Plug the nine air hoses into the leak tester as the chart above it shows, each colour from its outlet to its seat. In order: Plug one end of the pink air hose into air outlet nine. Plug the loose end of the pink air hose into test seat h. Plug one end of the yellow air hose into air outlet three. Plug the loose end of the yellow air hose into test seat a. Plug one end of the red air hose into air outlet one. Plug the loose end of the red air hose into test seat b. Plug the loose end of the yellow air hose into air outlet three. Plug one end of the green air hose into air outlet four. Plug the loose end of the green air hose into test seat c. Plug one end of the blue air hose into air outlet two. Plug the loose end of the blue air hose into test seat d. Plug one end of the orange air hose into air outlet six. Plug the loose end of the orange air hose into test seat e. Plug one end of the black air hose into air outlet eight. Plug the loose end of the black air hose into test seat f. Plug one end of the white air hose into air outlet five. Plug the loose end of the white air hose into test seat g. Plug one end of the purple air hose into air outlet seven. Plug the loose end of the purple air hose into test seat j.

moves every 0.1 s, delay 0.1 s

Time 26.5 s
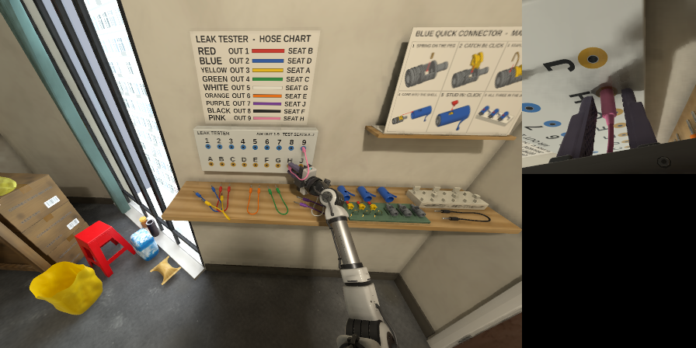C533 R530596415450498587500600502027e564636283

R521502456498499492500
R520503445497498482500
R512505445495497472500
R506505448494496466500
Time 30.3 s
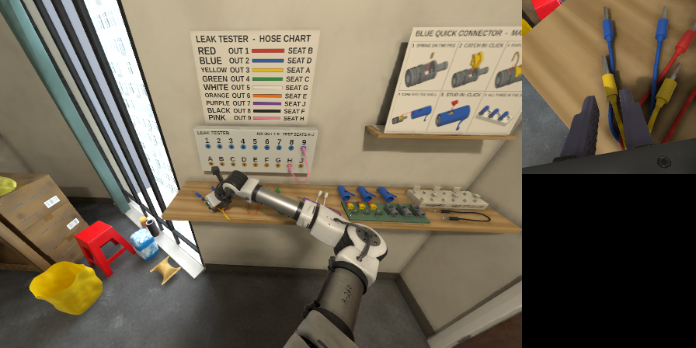C533 R448621385444572541559500580023e557592316

R491508507
R492507506500500500477
R495504504
hold
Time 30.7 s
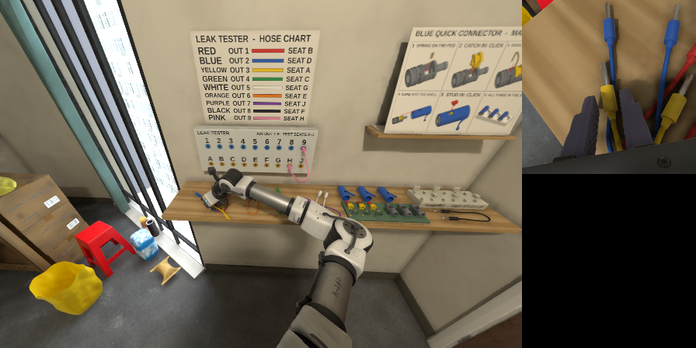C533 R444624388445574538557501582023e552592319

hold
R501497500
R503482500
R505464500
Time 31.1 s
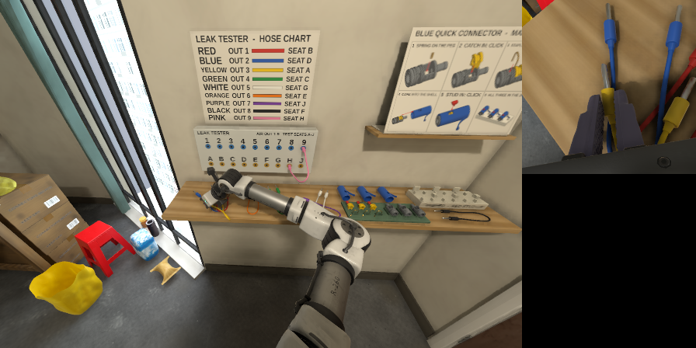C533 R443624389445574538557500582013e552592319

R506454500500502500500
R506451502500506500500
R506449504500511500500
R506446506500515500500
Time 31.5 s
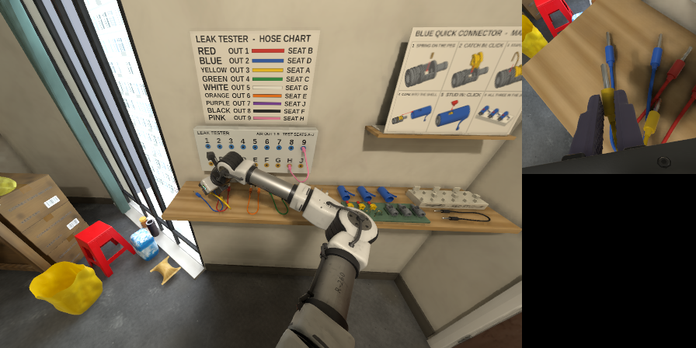C533 R446606389447574541561500579013e553582320

R507443508500519500500
R508441508501522500500
R508440508501524500500
R510441508501526500500
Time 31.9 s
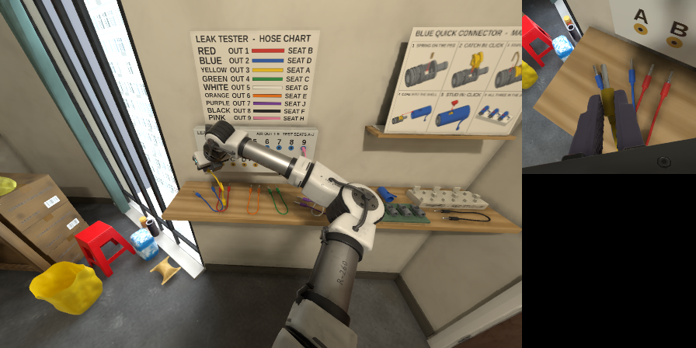C533 R449581392460574554580500560013e549563320

R518446511501529500500e478463499
R526456513501531500500e478484506
R534484514500529500500e488503508
R536514515500525500500
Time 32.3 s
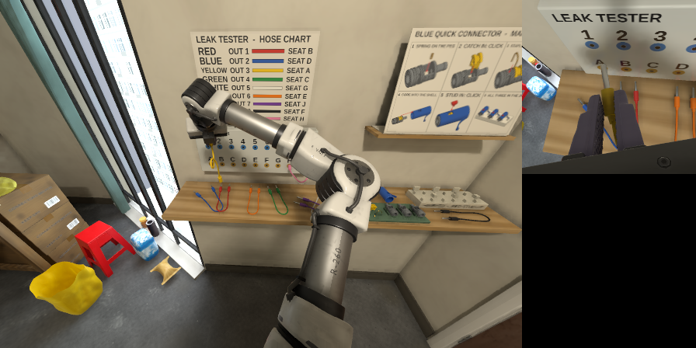C533 R456558397485573567598501521013e540549320

R525533514500515499500
R511539512500506499500
R503533515
R501522517
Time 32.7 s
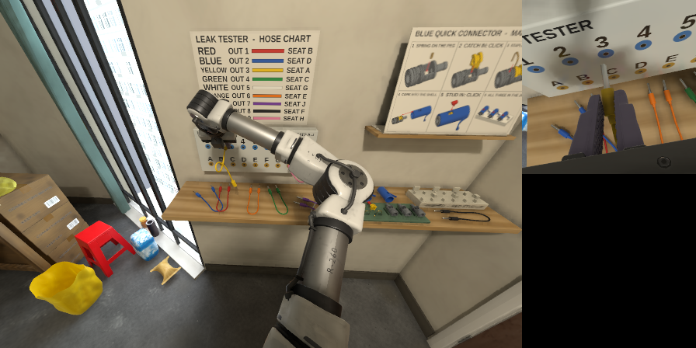C533 R467569403502573568600500496013e541554321

R501510511
R500503504
hold
hold
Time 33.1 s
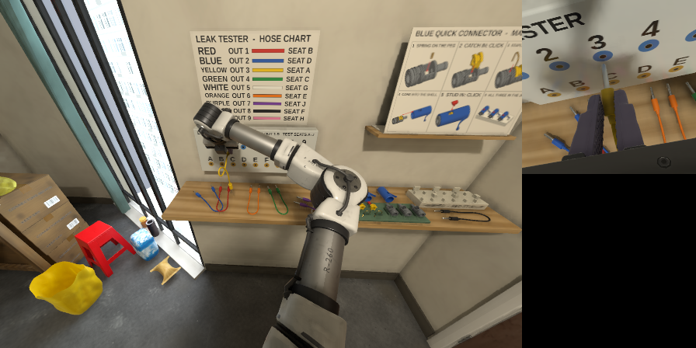C533 R467575407502573568600500496013e540557323

hold
hold
hold
hold
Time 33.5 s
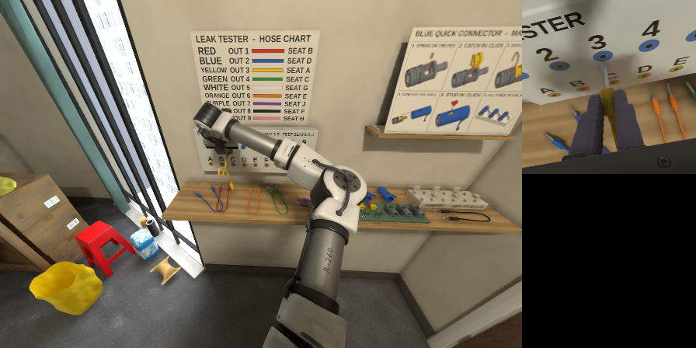C533 R467575407502573568600500496013e540557323

hold
hold
hold
R501499500
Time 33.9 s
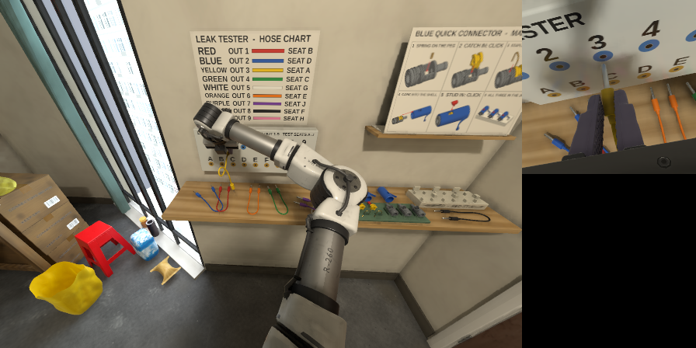C533 R467575407502573568600500497013e540557323

R502498501499500500500
R502498504
R500499507
R500500510
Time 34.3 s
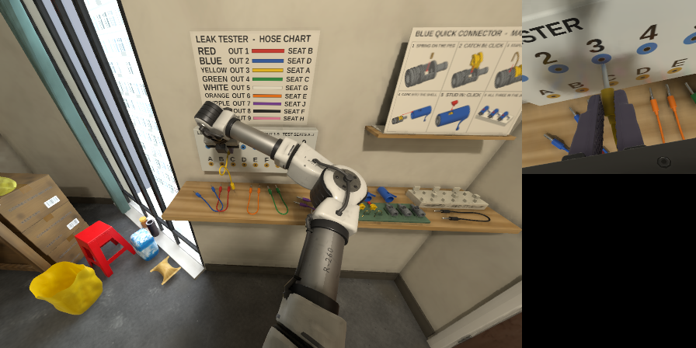C533 R468574408502574567600500496013e540557323

R500500512
R501500515
R501500517
R501500517
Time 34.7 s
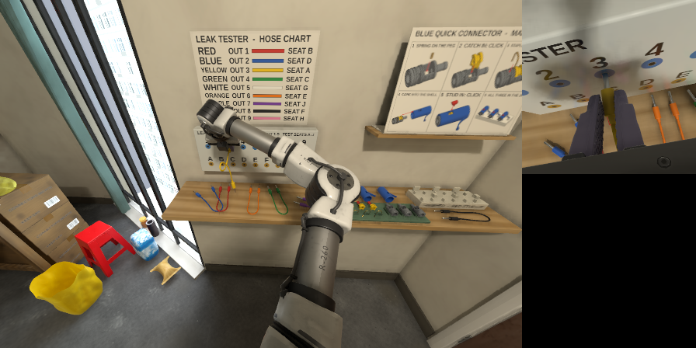C533 R468574413502574567600500497013e537557324

R501500516
R501500512
hold
hold
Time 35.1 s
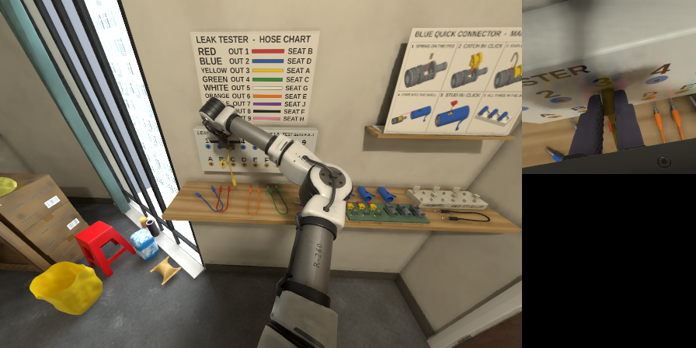C533 R468574418503575566600500496013e534557326

hold
hold
hold
hold
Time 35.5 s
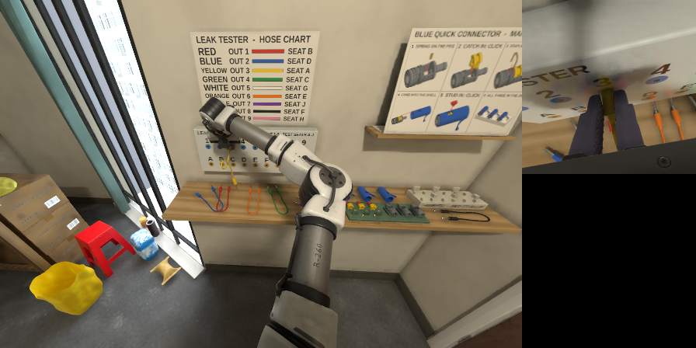C533 R468574418503575566600500496013e534557326

hold
hold
hold
hold
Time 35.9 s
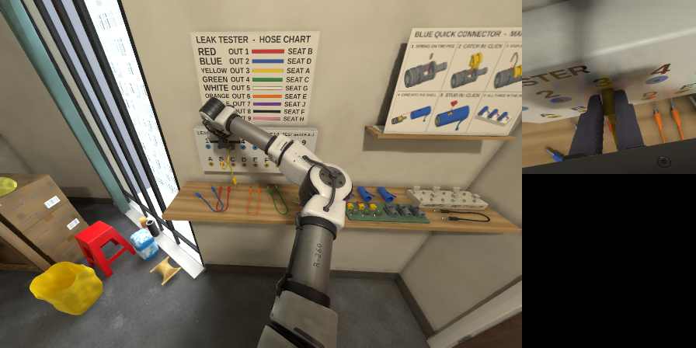C533 R468574417503575566600500496013e534557326

hold
R500499504503500501515
R499499501
R499498501502500500500
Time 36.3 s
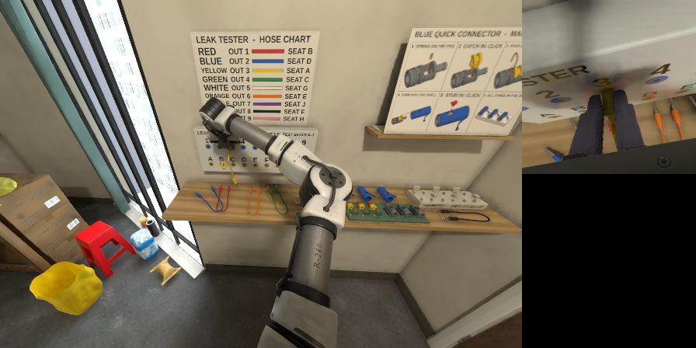C533 R468574417502575566600500496013e534557326

hold
hold
R501498497500501501500
R508487482498504504500
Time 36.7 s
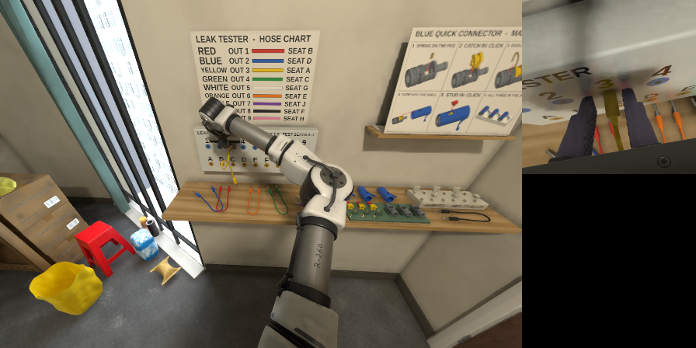C533 R468574417502574567600500496028e535557326

R516479465495508508500
R530492458489515514500
R539514460485520519500
R537526467483523522500
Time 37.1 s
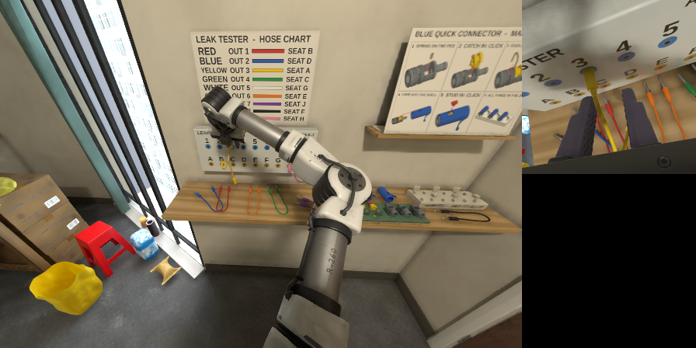C533 R475568405501580561598512483028e543555321

R529527473482523523540
R518526480482523523540
R509526488482524523540
R503527494482524522540e504529502
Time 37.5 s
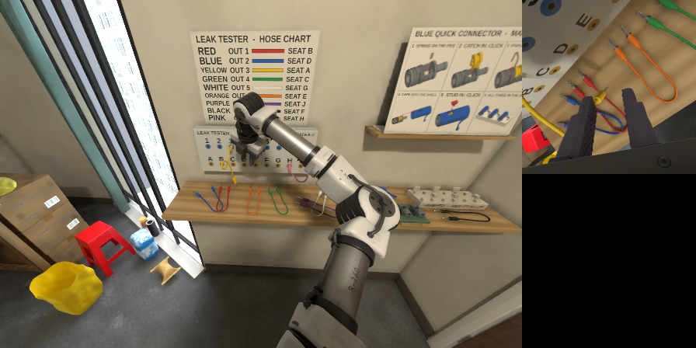C533 R488579393489591540578533447028e555566316

R499527497482523522540e502533503
R495526500483523522531
R492525502484523522500
R491525503483523522500
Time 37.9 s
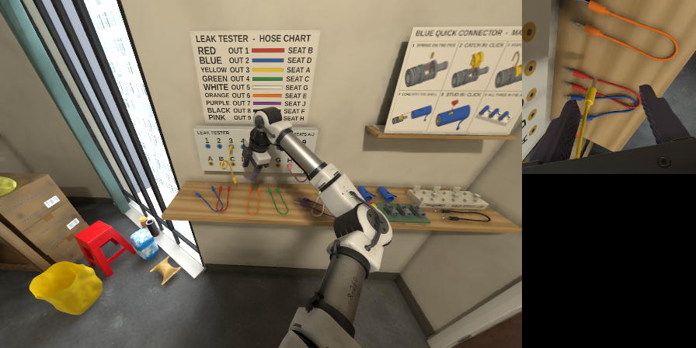C533 R487591392469592523541534415068e556579317

R492523504484522522500
R494518504487518517500
R496512503491512512500
R497506501496506506500
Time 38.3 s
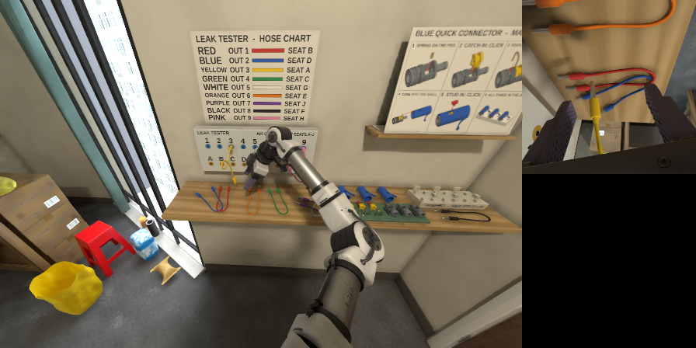C533 R484600393448584515502519402070e557592316

hold
hold
hold
R492500509502500496468
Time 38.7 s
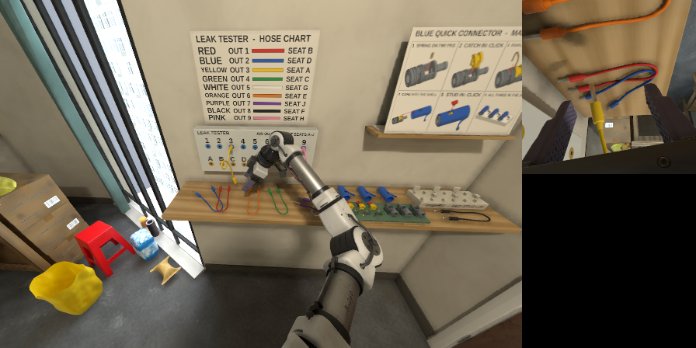C533 R483602394444582515496515401070e557595315

R484500517504501493500
R480501516503501493500
R482504510502501496500
R483506506
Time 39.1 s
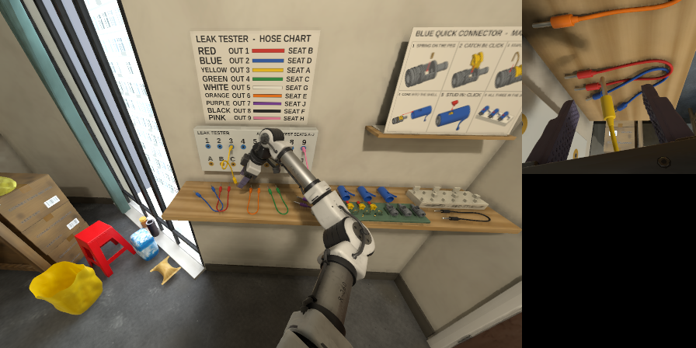C533 R478602399451585518496519402057e552590320

R484507503501500499460
R490504502500500499462
R496501501500500500500
R500500500
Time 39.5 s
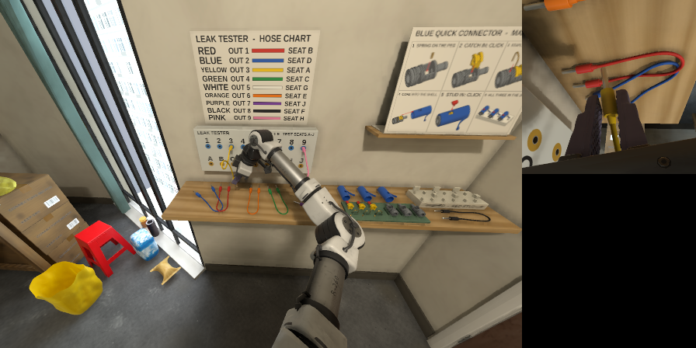C533 R471605400453586519497520402013e549590322

R501498500502499500500
R504489502513495501500
R507479503524490502500
R509475503529488501500
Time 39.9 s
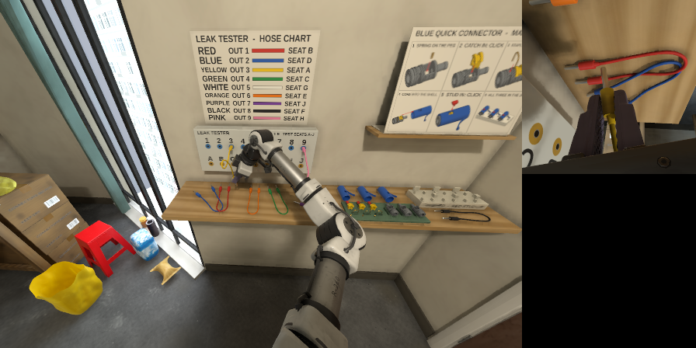C533 R472603401451584525500528404013e551591321

R508474504530487499500
R506473504529486495500
R505472503528486491500e509505491
R504473503526487487500e506497495
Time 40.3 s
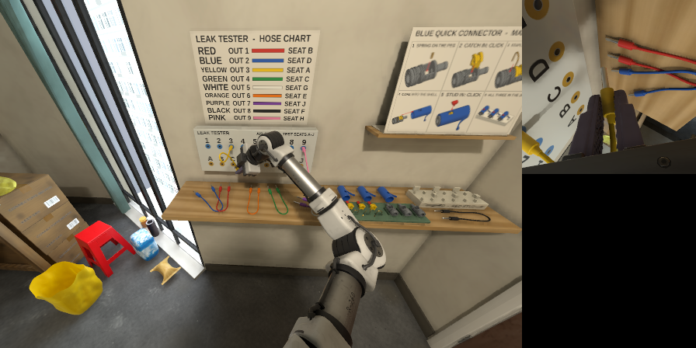C533 R475591402445568548518566427013e559595314

R503474503524488483500
R500475502522488480500
R498476501520489477500
R495476502518491475500
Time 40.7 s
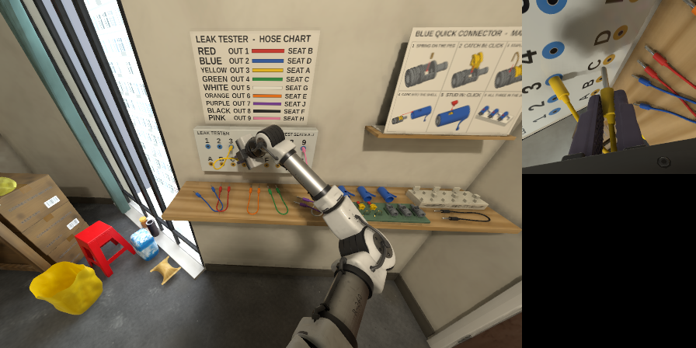C533 R476580404450560562547579461013e561590312

R491477503516492474500
R486478502513493472500
R481480502510494470500
R475483503508496469500
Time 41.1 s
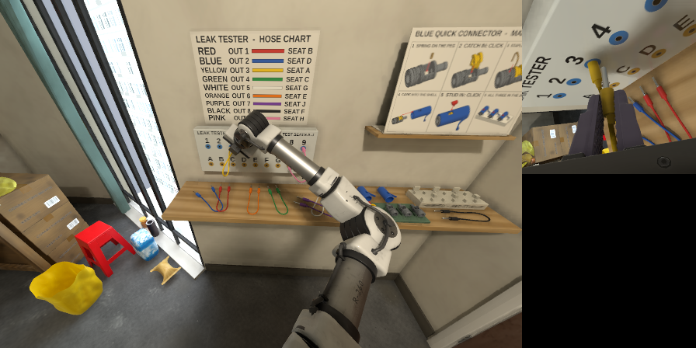C533 R472570404465561571579560488013e558574315

R469488503506498469500
R462497502504499473500
R457508501502499478500
R458520500501499484500
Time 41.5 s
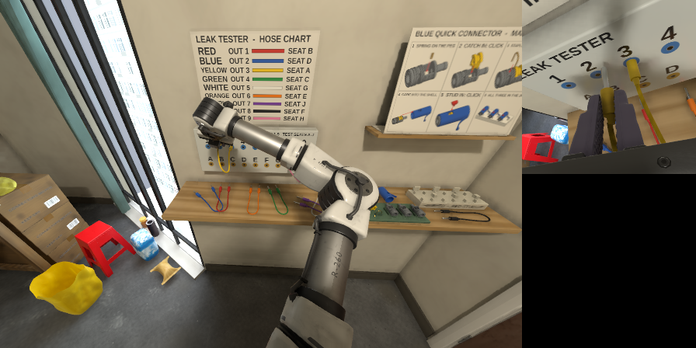C533 R459565406490564576598520496013e541555322

R463529499500500489500
R476536499500500494500
R487540499500500497500
R495542499
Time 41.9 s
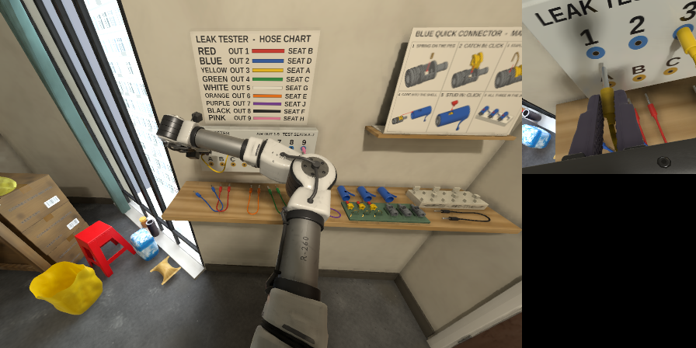C533 R444577405502564577600501496013e526553327

R498540501
R500532506
R501523511
R500513508
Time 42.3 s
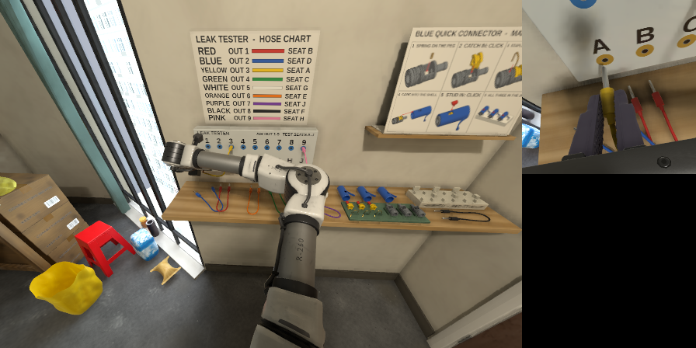C533 R442593406503564577600500496013e525561330

hold
hold
hold
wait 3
R501500501503501500500
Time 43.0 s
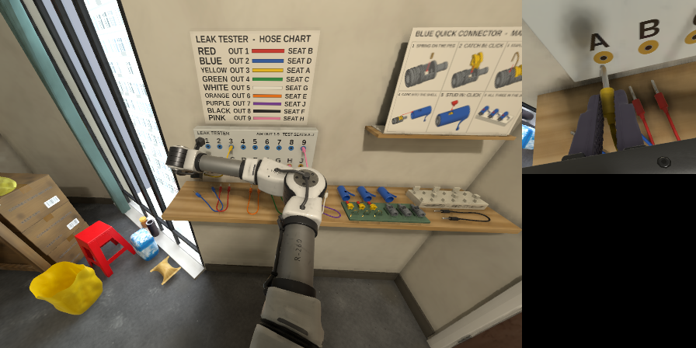C533 R442597408502564577600500496013e525562330

R502500503505501500500
R502500506504500500500
R502500509
R501501511
